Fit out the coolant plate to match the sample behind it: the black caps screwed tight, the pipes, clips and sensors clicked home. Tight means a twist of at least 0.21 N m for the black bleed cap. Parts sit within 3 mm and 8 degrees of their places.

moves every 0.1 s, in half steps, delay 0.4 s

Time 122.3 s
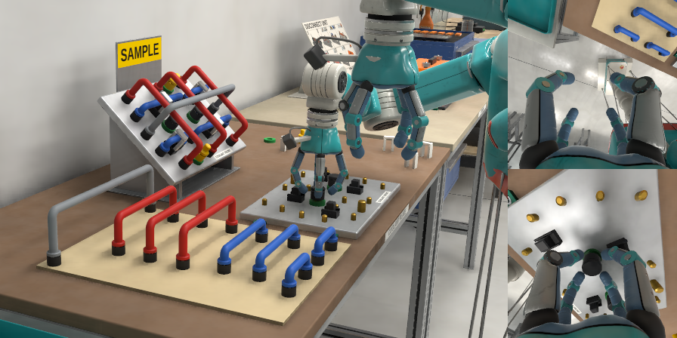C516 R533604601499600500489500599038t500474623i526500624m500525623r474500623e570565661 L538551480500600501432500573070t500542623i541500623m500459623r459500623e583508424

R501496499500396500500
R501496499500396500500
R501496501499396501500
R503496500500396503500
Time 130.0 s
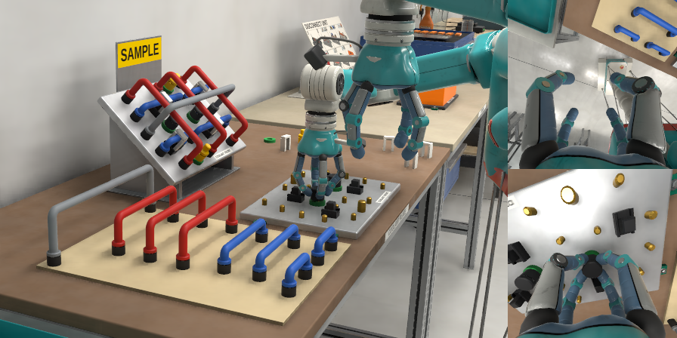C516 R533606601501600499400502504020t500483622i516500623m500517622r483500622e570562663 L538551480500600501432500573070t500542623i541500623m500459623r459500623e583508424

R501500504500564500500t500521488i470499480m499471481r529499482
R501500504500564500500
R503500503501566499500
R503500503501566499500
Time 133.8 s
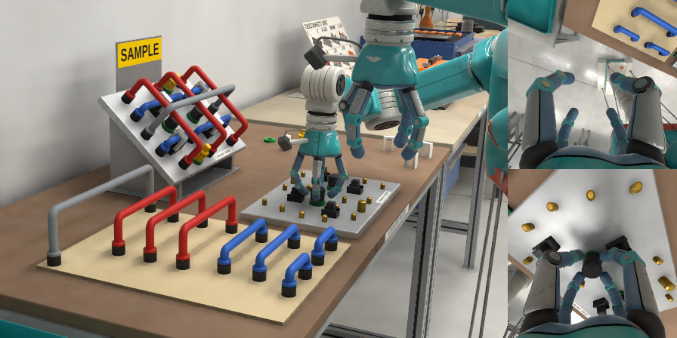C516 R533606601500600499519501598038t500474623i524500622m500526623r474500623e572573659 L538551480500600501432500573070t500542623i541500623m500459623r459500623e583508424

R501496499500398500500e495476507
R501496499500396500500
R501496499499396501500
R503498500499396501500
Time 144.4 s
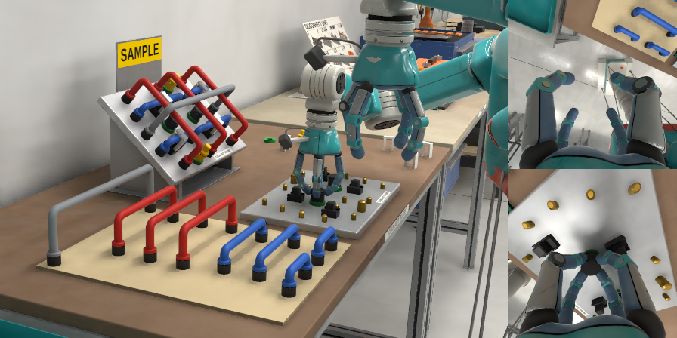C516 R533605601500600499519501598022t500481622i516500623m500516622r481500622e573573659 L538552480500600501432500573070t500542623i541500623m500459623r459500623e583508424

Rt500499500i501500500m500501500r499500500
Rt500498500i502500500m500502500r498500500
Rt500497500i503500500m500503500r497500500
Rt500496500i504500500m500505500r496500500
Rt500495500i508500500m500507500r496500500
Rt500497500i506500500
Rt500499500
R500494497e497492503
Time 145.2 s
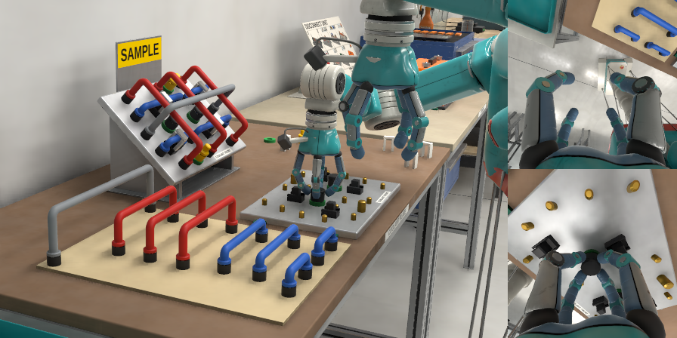C516 R533605601501600499520501598028t500477623i520500623m500519623r478500623e573573658 L538552480500600501432500573070t500542623i541500623m500459623r459500623e583508424

R500492497500490500500e492476509
R499494499499452501500e487448522
R500496500499414501500
R501496501499396501500
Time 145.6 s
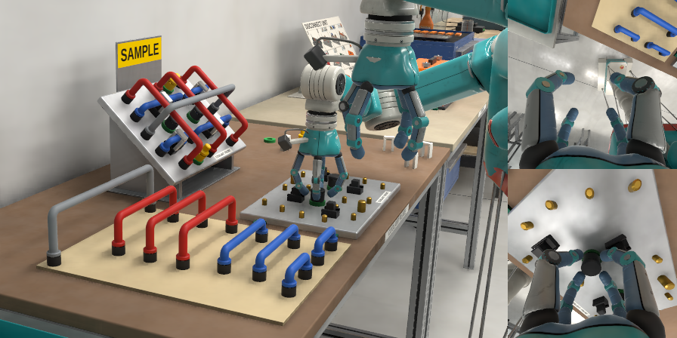C516 R533606601501600499519501598038t500474623i524500623m500525623r475500623e572573659 L538552480500600501432500573070t500542623i541500623m500459623r459500623e583508424

R503498500499394501500e495476510
R503496500499394501500
R503496500501394501500
R501496501501394501500
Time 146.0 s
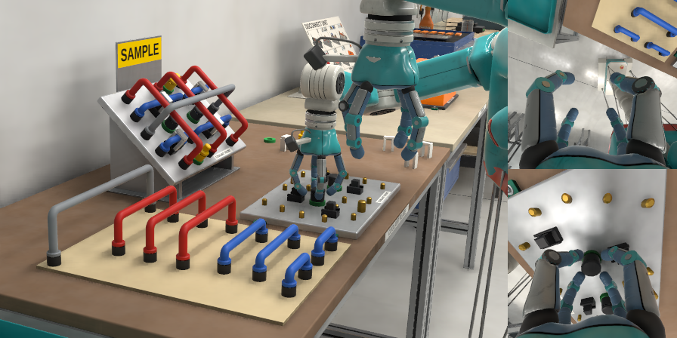C516 R533605601501600499477501597038t500474623i526500623m500525623r475500623e570565662 L538552480500600501432500573070t500542623i541500623m500459623r459500623e583508424

R501496501499394501500
R500494500499394501500
R501496499500394500500
R503496500500394500500
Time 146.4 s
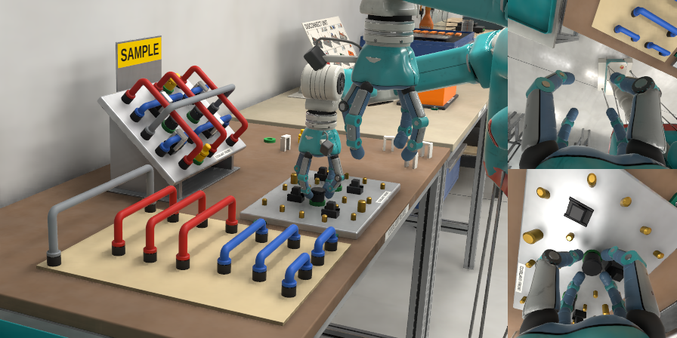C516 R533605601500600499415501553038t500474623i526500623m500525623r475500623e569560663 L538552480500600501432500573070t500542623i541500623m500459623r459500623e583508424

R501496501499392501500
R501496501499394501500
R501498499500394500500
R501496499500394500500
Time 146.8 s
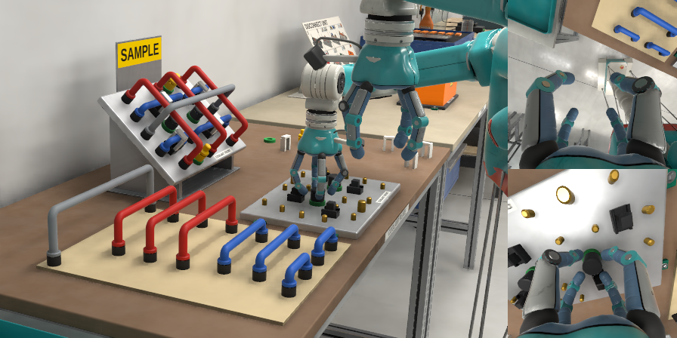C516 R533605601501600499401501487038t500474623i526500623m500525623r475500623e569558664 L538552480500600501432500573070t500542623i541500623m500459623r459500623e583508424

R500496500499392501500
R500496500499394501500
R503496500500394503500
R501496499500394503500
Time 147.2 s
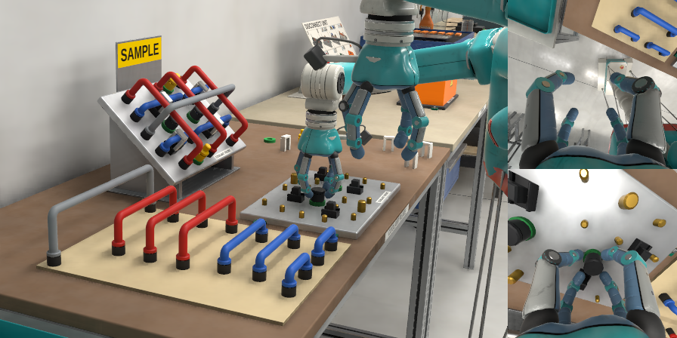C516 R533605601501600499447500415038t500474623i526500623m500525623r475500623e568555664 L538552480500600501432500573070t500542623i541500623m500459623r459500623e583508424

R501496499499392501500e496482501
R501496499500392500500
R501496501500394500500
R501496501499394501500
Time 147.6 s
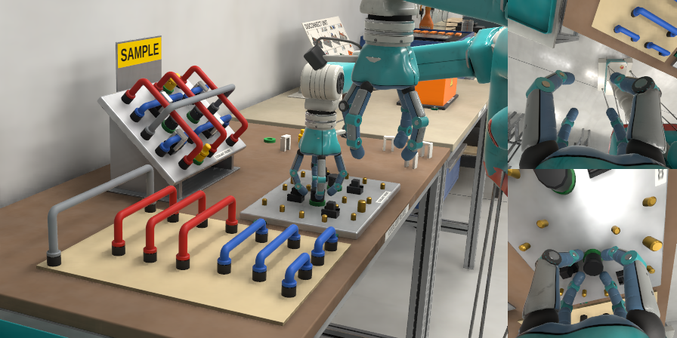C516 R533605601500600499523499403038t500474623i526500623m500525623r475500623e568552665 L538552480500600501432500573070t500542623i541500623m500459623r459500623e583508424

R503498500499404501500
R501496499500442503500
hold
R500496500500498500500
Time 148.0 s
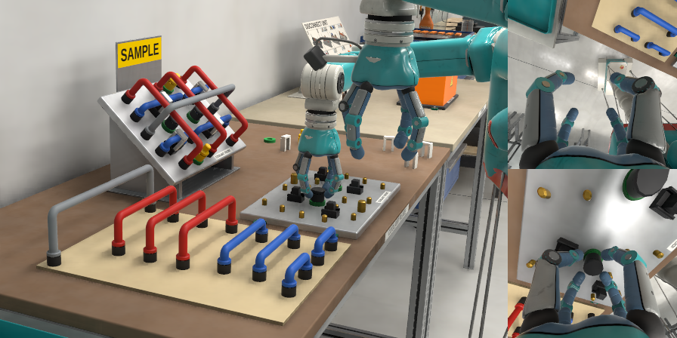C516 R533605601501600499585499448038t500474623i526500623m500525623r475500623e567549665 L538552480500600501432500573070t500542623i541500623m500459623r459500623e583508424

Rt500504500i495500500m500496500r504500500
R503496500500500500500
hold
Rt500504500i495500500m500496500r504500500
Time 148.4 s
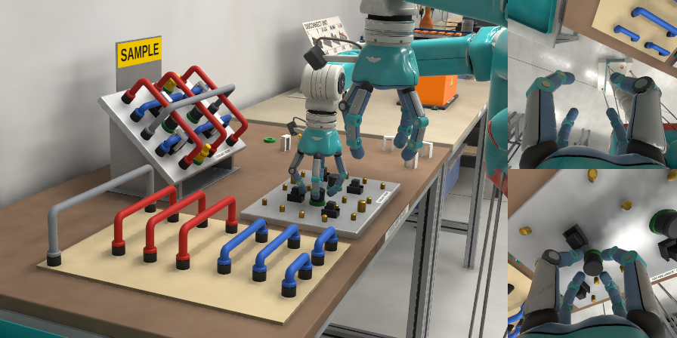C516 R533605601500600499598500481038t500474623i526500623m500525623r475500623e567549665 L538552480500600501432500573070t500542623i541500623m500459623r459500623e583508424

Ri495500500m500496500r504500500
Rt500504500i495500500m500496500
Rt500504500i499500500m500501500r504500500
Ri500500499r499500500
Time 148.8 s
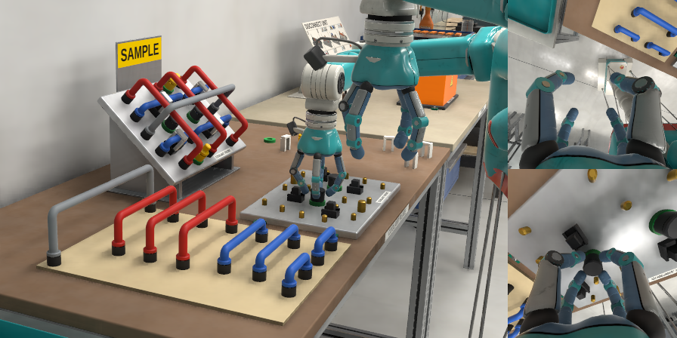C516 R533605601500600499598500481031t500477623i522500623m500522623r478500623e567549665 L538552480500600501432500573070t500542623i541500623m500459623r459500623e583508424

Rt500504498i490500496m500491497r508500497
Rt500512493i478500488m500478489r520500489
Rt500517490i471500482m500471483r528500483
Rt500517490m500472483
hold
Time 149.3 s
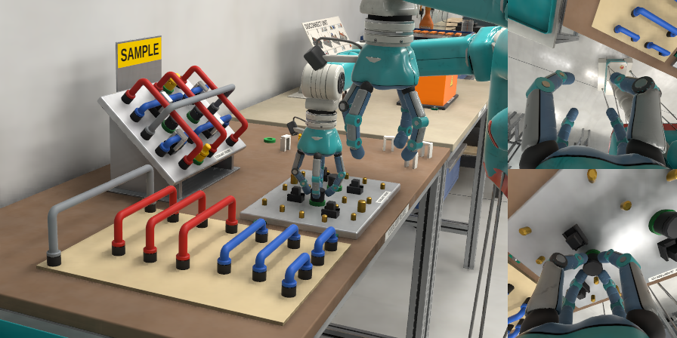C516 R533605601500600499598499481023t500482622i518500623m500519623r481500623e567549665 L538552480500600501432500573070t500542623i541500623m500459623r459500623e583508424

Ri473500483m500473484
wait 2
R501496499500502500500
R501498499500510500500
R501498499500516500500
R501500499500520500500t500517490i471501482m500472483r527501483
R501500499500522500500t500519489i470501480m500470481r529501481
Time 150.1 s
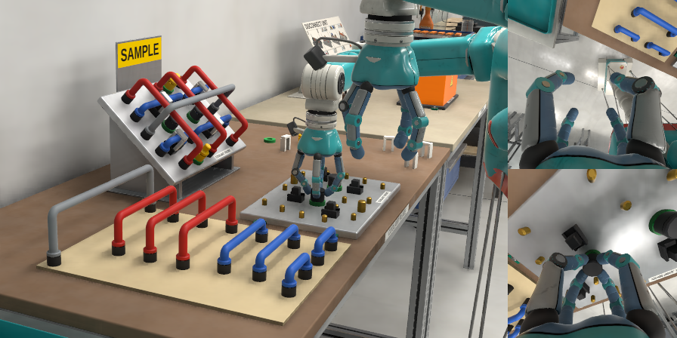C516 R533605601500600499598499480022t500483622i517500623m500519622r482500622e567549665 L538552480500600501432500573070t500542623i541500623m500459623r459500623e583508424

R501500499500522500500
R501498499500522500500i470501480r529501481
R503498500500522500500i470501480r529501481
R503500500500522500500
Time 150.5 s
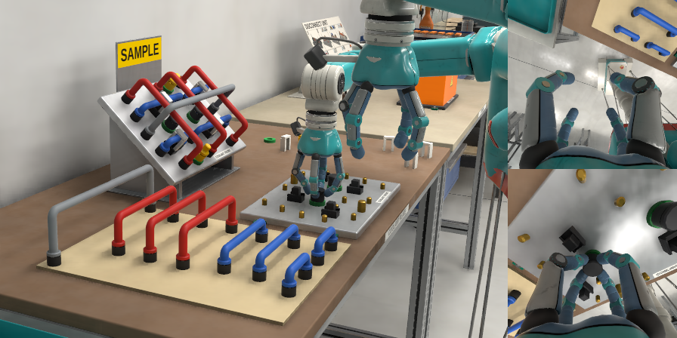C516 R533605601500600499594499467022t500483622i517500622m500519622r482500622e567550665 L538552480500600501432500573070t500542623i541500623m500459623r459500623e583508424

R501500499500520500500
R501498499500520500500
R503498500500522500500
R503500500500522500500
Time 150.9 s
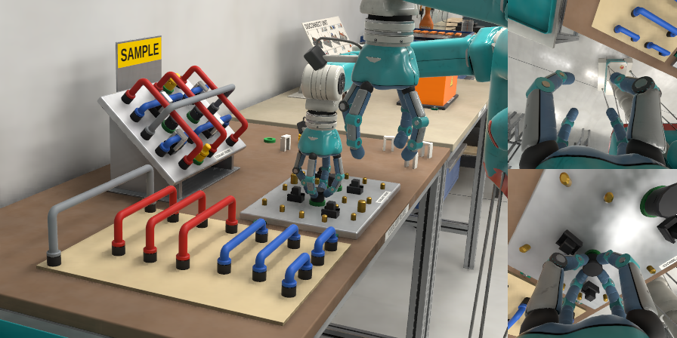C516 R533605601500600499589499454022t500483622i517500622m500518622r482500622e568550665 L538552480500600501432500573070t500542623i541500623m500459623r459500623e583508424

R501500499500522500500
R501498499500522500500
R503498500500520500500
R503500500500520500500
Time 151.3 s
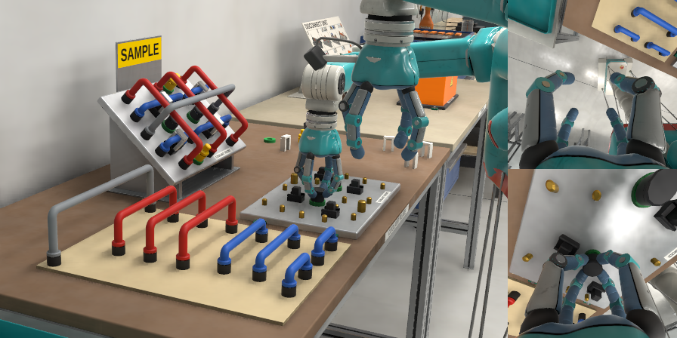C516 R533605601500600499580499440022t500483622i517500622m500518622r482500622e568550665 L538552480500600501432500573070t500542623i541500623m500459623r459500623e583508424

R501500499500522500500
R501498499500522500500
R503498500500522500500
R503498500500522500500i470501481r529501481
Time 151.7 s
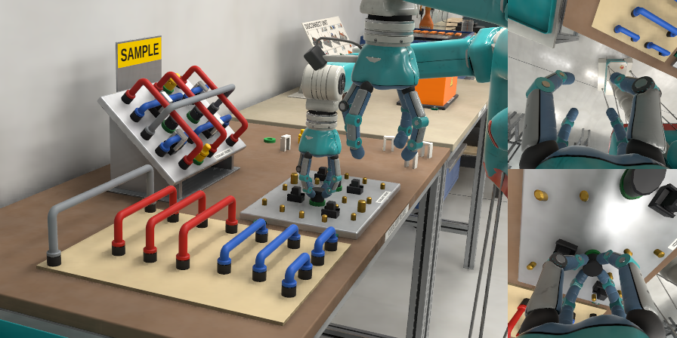C516 R533605601500600499569499427022t500483622i517500622m500518622r482500622e568551665 L538552480500600501432500573070t500542623i541500623m500459623r459500623e583508424

R501498499500522500500
R501500499500520500500
R503498500500520500500
R503498500500522500500
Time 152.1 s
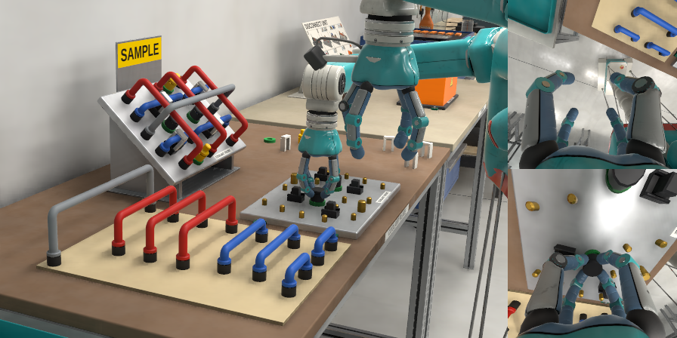C516 R533605601500600499557499418022t500483622i517500622m500518622r482500622e568551665 L538552480500600501432500573070t500542623i541500623m500459623r459500623e583508424

R501500499500522500500
R501498499500522500500
R503498500500520500500
R501500499500520500500i470501481r529501481
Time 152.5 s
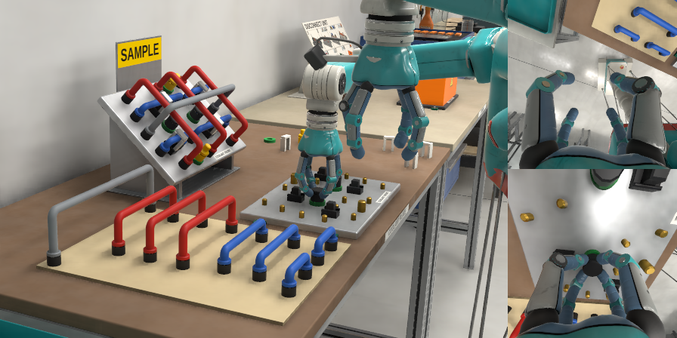C516 R533605601500600499544499410022t500483622i517500622m500518622r482500622e568552665 L538552480500600501432500573070t500542623i541500623m500459623r459500623e583508424

R501498499500522500500i470501481r529501481
R503498500500522500500i470501481r529501481
R501498499500522500500i470501481r529501481
R501498499500520500500i471501481r529501481
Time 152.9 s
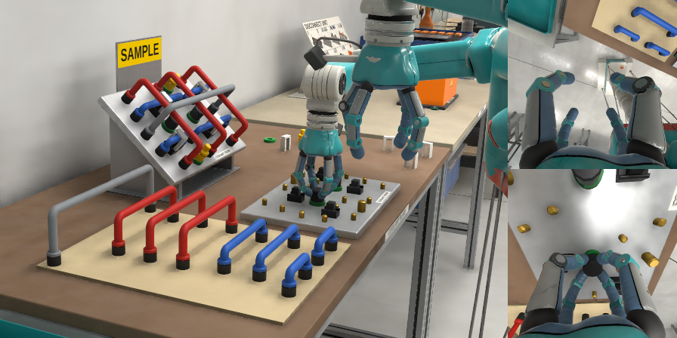C516 R533605601500600499530499404022t500483622i517500622m500518622r482500622e568553665 L538552480500600501432500573070t500542623i541500623m500459623r459500623e583508424

R501498499500520500500i470501481r529501481
R501498499500522500500i470501481r529501481
R501498499500522500500i471501481r529501481
R501498499501520501500i470502481r529501481
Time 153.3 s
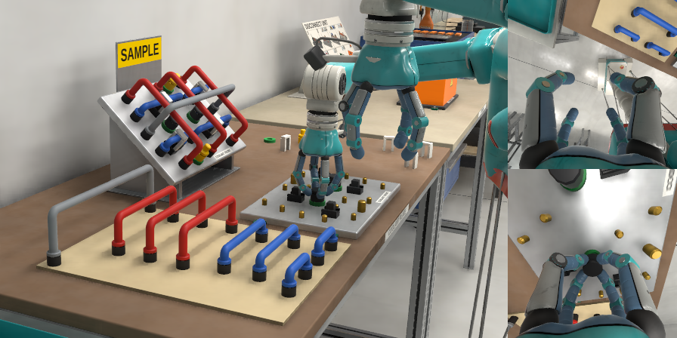C516 R533605601500600499512499401022t500483622i517500622m500518622r482500622e568553665 L538552480500600501432500573070t500542623i541500623m500459623r459500623e583508424

R501498499501520501500i470502481r529502481
R501500499500522500500i470502481r529502481
R501498499500522500500i471502481r529502481
R501498499500522500500i471502481r529502481
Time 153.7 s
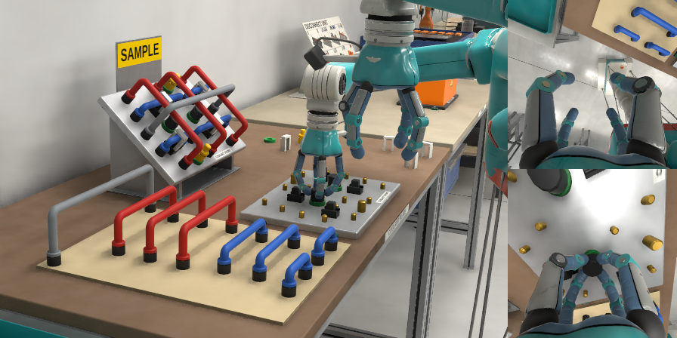C516 R533605601500600499498499400022t500483622i517500623m500518622r482500622e568554665 L538552480500600501432500573070t500542623i541500623m500459623r459500623e583508424

R501498499500522500500i471502482r529502481
R501498499500522500500i471502482r529502481
R501498499500520500500i471502482r529502481
R501498499500520500500i471502482r529502481
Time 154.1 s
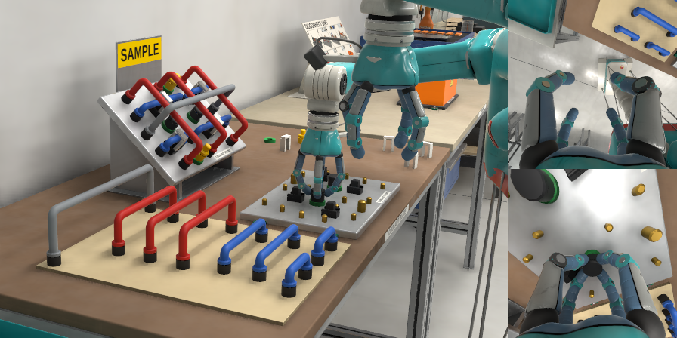C516 R533605601499600500480500402022t500483622i517500622m500518622r482500622e568555665 L538552480500600501432500573070t500542623i541500623m500459623r459500623e583508424

R501498499500522500500i471502482r529502481
R501498499500520500500i471502482r529502481
R501498499500516500500i471502482r529502481
R501498499500510500500i471502482r529502481
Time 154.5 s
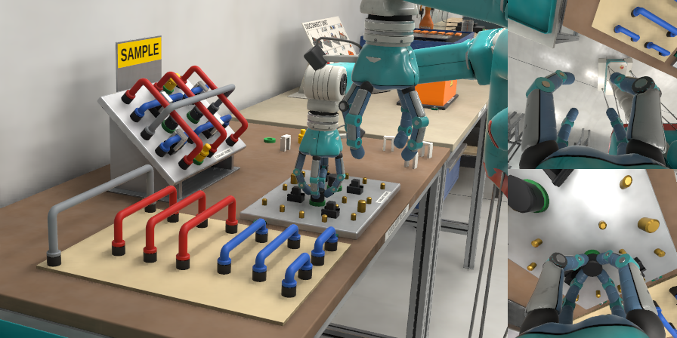C516 R533605601499600500465500406022t500483622i517500623m500518622r482500622e568555664 L538552480500600501432500573070t500542623i541500623m500459623r459500623e583508424

R501498499500508500500i471502482r529502481
R501498499500498500500i471502482r529502481
Ri471502482r529502481
Ri471502482r529502481
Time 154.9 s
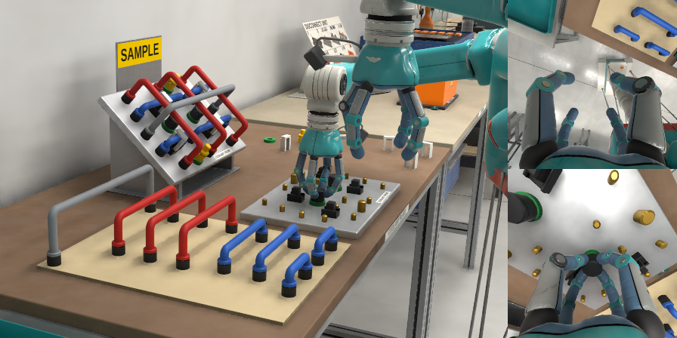C516 R533605601499600500455500411022t500483622i517500623m500518622r482500622e568556664 L538552480500600501432500573070t500542623i541500623m500459623r459500623e583508424

Ri471502482r529502481
Ri471502482r529502481
Ri471502482r529502481
R501498499500504500500i471502482r529502481
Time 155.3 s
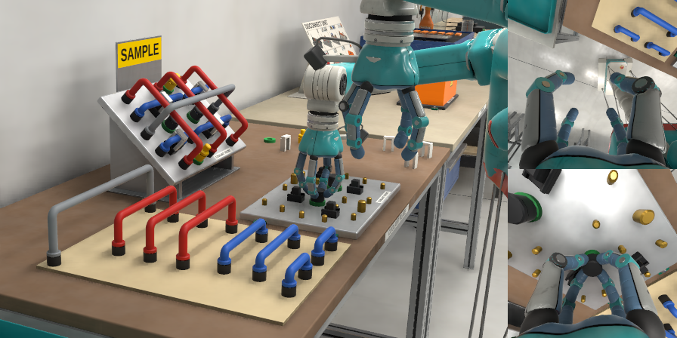C516 R533605601499600500455500411022t500483622i517500623m500518622r482500622e568556664 L538552480500600501432500573070t500542623i541500623m500459623r459500623e583508424

R501498499500506500500i471502482r529502481
R501498499500508500500i471502482r529502481
R501498499500508500500i471502482r529502481
R501498499500508500500i471502482r529502481
R501498499500508500500i471502482r529502481
R501498499500508500500i471502482r529502481
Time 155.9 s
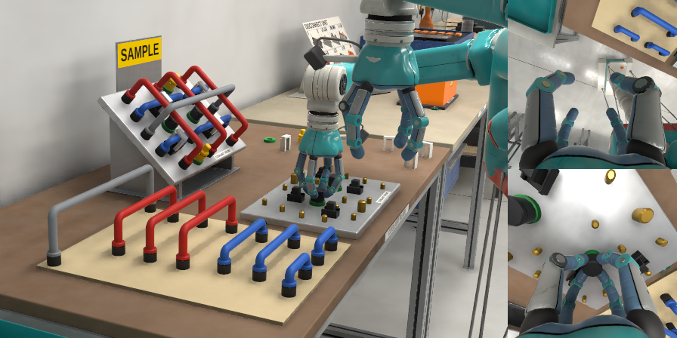C516 R533605601500600500453500412022t500483622i517500623m500518622r482500622e568556664 L538552480500600501432500573070t500542623i541500623m500459623r459500623e583508424

R501498499500508500500i471502482r529502481
R501498499500508500500i471502482r529502481
R501498499500508500500i471502482r529502481
Ri471502482r529502481
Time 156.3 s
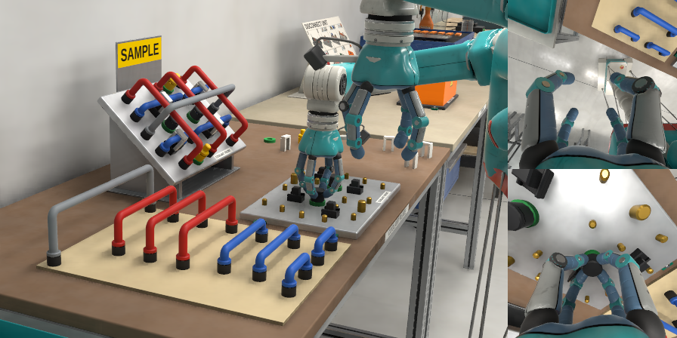C516 R533605601500600500447500415022t500483622i517500623m500518622r482500622e569556664 L538552480500600501432500573070t500542623i541500623m500459623r459500623e583508424

R501498499500504500500i471502482r529502481
Ri471502482r529502481
R501498499500504500500i471502482r529502481
Ri471502482r529502481
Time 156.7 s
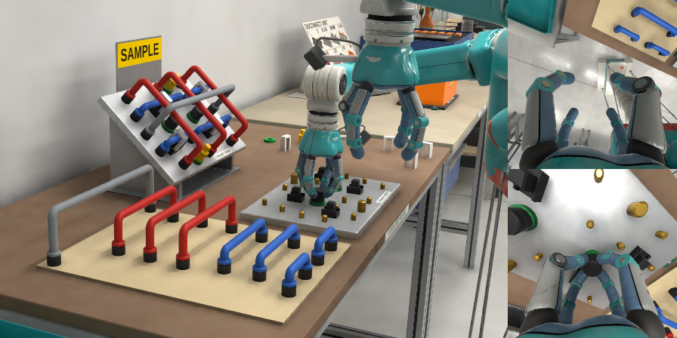C516 R533605601500600500443500418022t500483622i517500623m500518622r482500622e569556664 L538552480500600501432500573070t500542623i541500623m500459623r459500623e583508424

R501498499500504500500i471502482r529502481
Ri471502482r529502481
R501498499500504500500i471502482r529502481
Ri471502482r529502481
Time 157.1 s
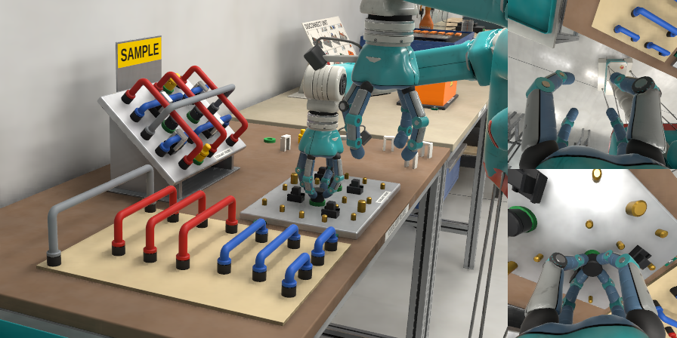C516 R533605601500600500442500419022t500483622i517500623m500518622r482500622e569556664 L538552480500600501432500573070t500542623i541500623m500459623r459500623e583508424

R501498499500504500500i471502482r529502481
Ri471502482r529502481
Ri471502482r529502480
R501498499500502500500i471502482r529502480
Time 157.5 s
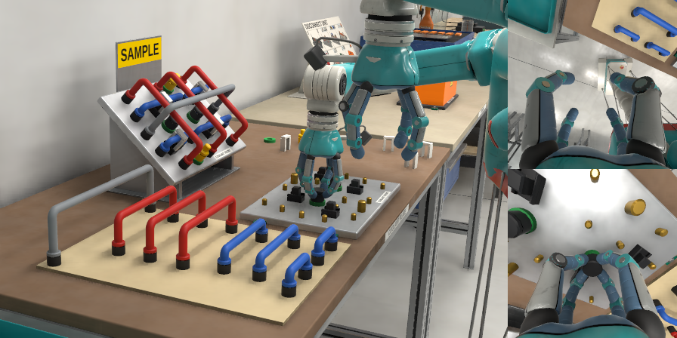C516 R533605601500600500440500420022t500483622i517500623m500518622r482500622e569556664 L538552480500600501432500573070t500542623i541500623m500459623r459500623e583508424

Ri471502482r529502480
Ri471503482r529502480
Ri471503482r529502481
R501498499501504501500i471503482r529502480
R501500499501506501500i471503482r529502480
R501498499500508500500i471503482r529503480
R501498499500510500500i471503482r529503480
R501498499500510500500i471503482r529503480
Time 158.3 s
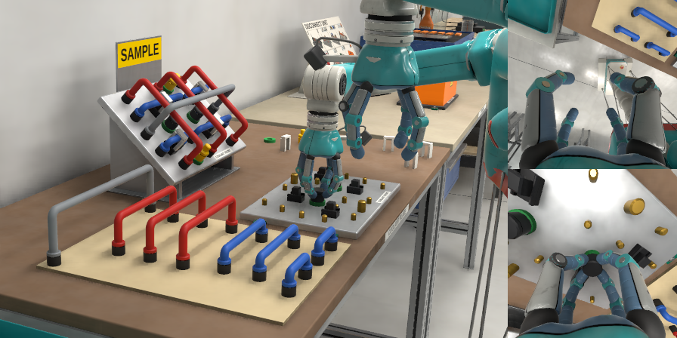C516 R533605601500600500439500421022t500483622i517500623m500518622r482500622e569557664 L538552480500600501432500573070t500542623i541500623m500459623r459500623e583508424

R501498499500508500500i471503482r529503480
R501498499500510500500i471503482r529503480
R501498499500510500500i471503482r529503480
R501498499500508500500i471503482r529503480
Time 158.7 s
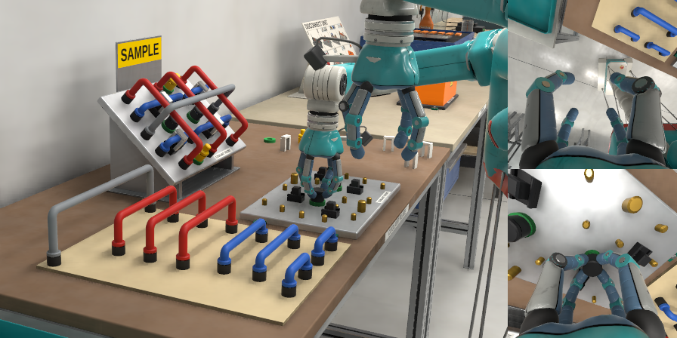C516 R533605601499600501435500424022t500483622i517500623m500518622r482500622e568557664 L538552480500600501432500573070t500542623i541500623m500459623r459500623e583508424

Ri471503482r529503480
Ri471503482r529503480
Ri471503482r529503480
Ri471503482r529503480
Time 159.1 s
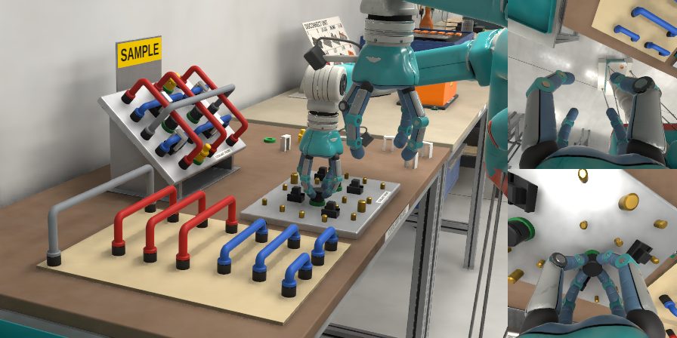C516 R533605601500600501431500428022t500483622i517500623m500518622r482500622e568557664 L538552480500600501432500573070t500542623i541500623m500459623r459500623e583508424

Rt500512494i482502491m500481490r519502490
Rt500502499i497500499m500496499r504500499
Rt500499500i501500500m500501500r499500500
Rt500498500i502500500m500502500r498500500
Rt500497500i503500500m500503500r497500500
Rt500495500i507500500m500506500r495500500
R501498501t500493500i507500500m500506500r494500500
Rt500495500
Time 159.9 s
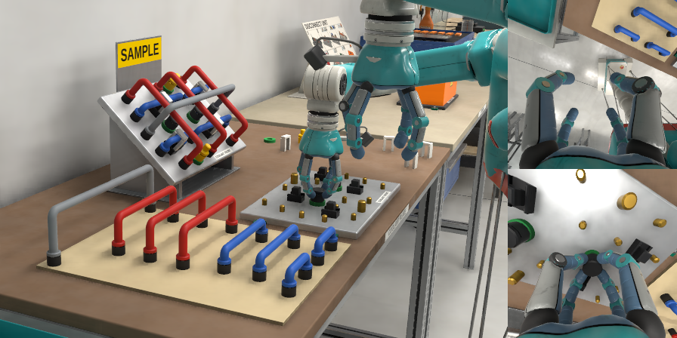C516 R533605601500600501430500428025t500481622i519500623m500520623r480500623e568557664 L538552480500600501432500573070t500542623i541500623m500459623r459500623e583508424

hold
hold
Rt500500501
hold
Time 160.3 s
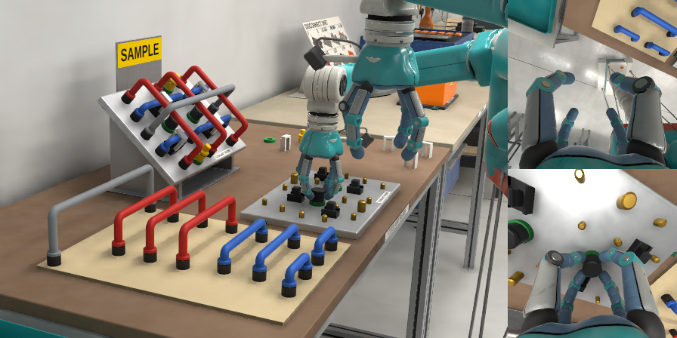C516 R533606601500600501430500429034t500476622i524500623m500524623r476500623e569557664 L538552480500600501432500573070t500542623i541500623m500459623r459500623e583508424

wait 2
R501480499
R501462499
R500448500
R501440504500498500500
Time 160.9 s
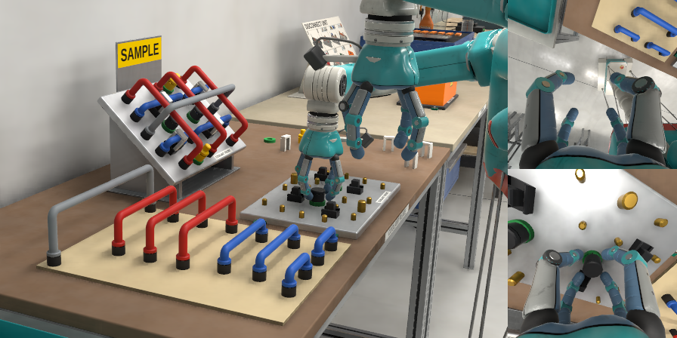C516 R533606601500600501430500429039t500474623i527500623m500527623r473500623e569557664 L538552480500600501432500573070t500542623i541500623m500459623r459500623e583508424

R505436514500488500500
R508438527500474500500t500498500i501500500m500501500r499500500
R515450548500466500500
R520464565500466500500t500498500i502500500m500502500r498500500
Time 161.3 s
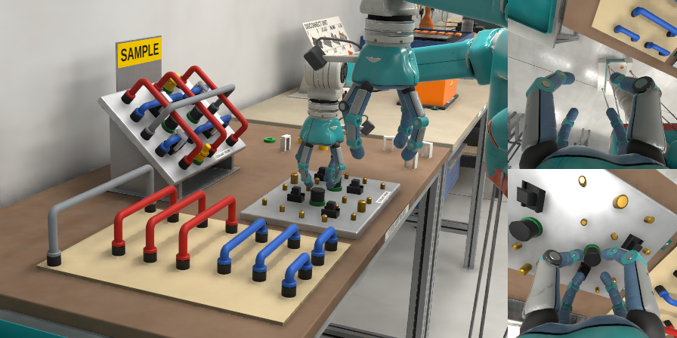C516 R533596601500600501430500428039t500474623i527500623m500527623r473500623e567553664 L538552480500600501432500573070t500542623i541500623m500459623r459500623e583508424

R524474575500466500500
R523478578500466500500t500498500i502500500m500502500r498500500
R522480579500466500500
R522482579499468499500
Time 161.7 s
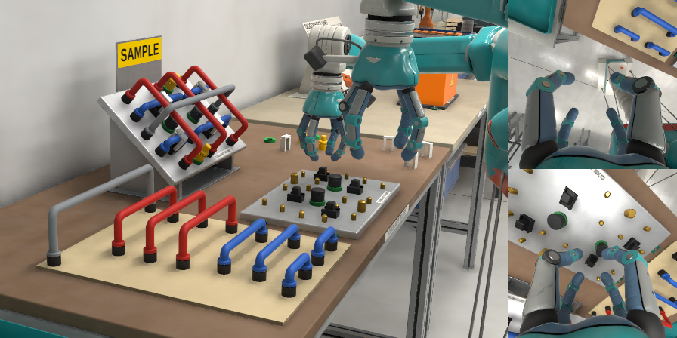C516 R536586611499600500447500415042t500472623i527500623m500528623r472500623e572546672 L538552480500600501432500573070t500542623i541500623m500459623r459500623e583508424

R522480579501468499500
R522478576501466499500
R521478572500466500500
R520482571500466500500
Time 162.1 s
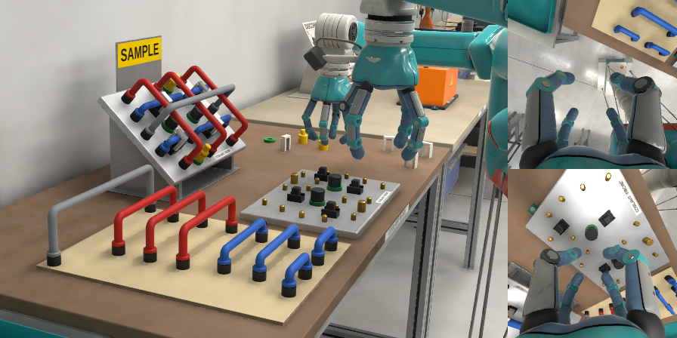C516 R541583627499600500470499405045t500470623i529500623m500529623r470500623e585542684 L538552480500600501432500573070t500542623i541500623m500459623r459500623e583508424

R519484564500466500500
R518484556500466500500
R515486548500466500500
R513490539501468499500
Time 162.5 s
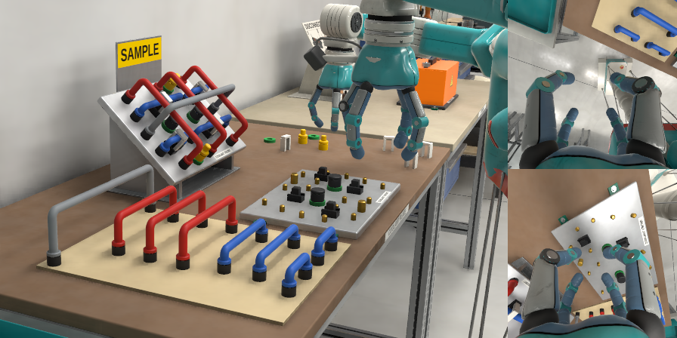C516 R545579643500600500494500400046t500470623i529500623m500529623r470500623e598536692 L538552480500600501432500573070t500542623i541500623m500459623r459500623e583508424

R509492522501480499500
hold
hold
hold
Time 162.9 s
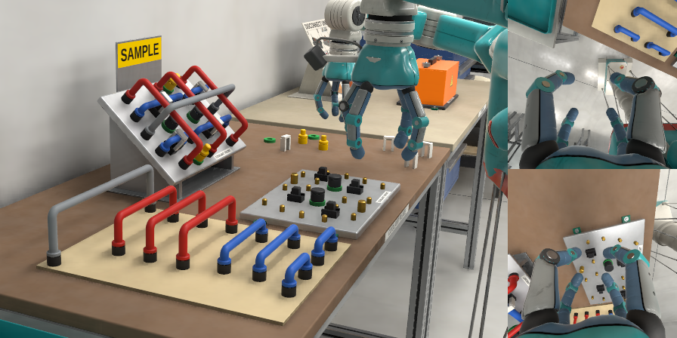C516 R548577653500600500516500401046t500470623i529500623m500529623r470500623e606533695 L538552480500600501432500573070t500542623i541500623m500459623r459500623e583508424

hold
B500500495
B500500488
B500500477
R505496503 B500499467
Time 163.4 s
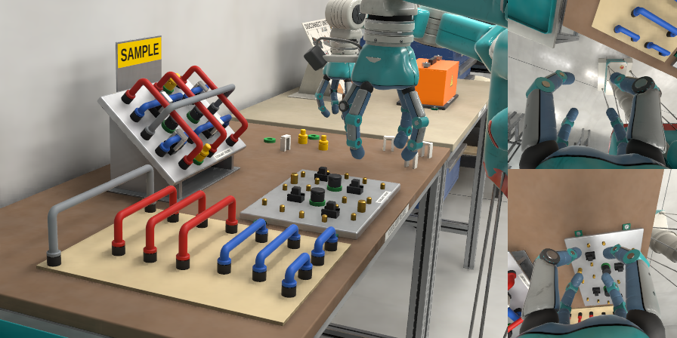C516 R549577655500600500522500402046t500470623i529500623m500529623r470500623e608531696 L538552480500600501432500573070t500542623i541500623m500459623r459500623e583508424

L503498503 B500498459
B500497452
B500496444
B500495438
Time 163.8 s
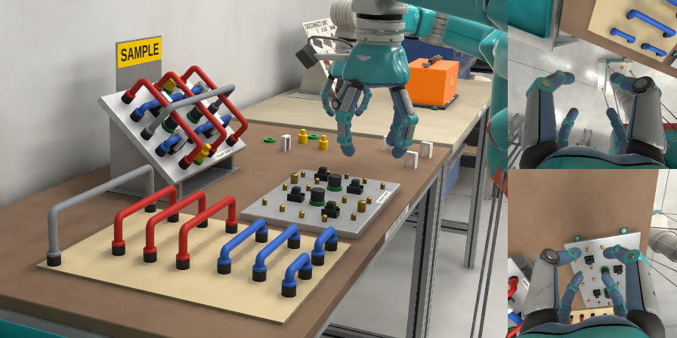C516 R555576659500600500517500401046t500470623i529500623m500529623r470500623e616531697 L535551485500600501436500577070t500542623i541500623m500459623r459500623e576508426

R503498500 L500496500 B500493432
R501498501 B500491428
B500489424
L501498501 B499487423
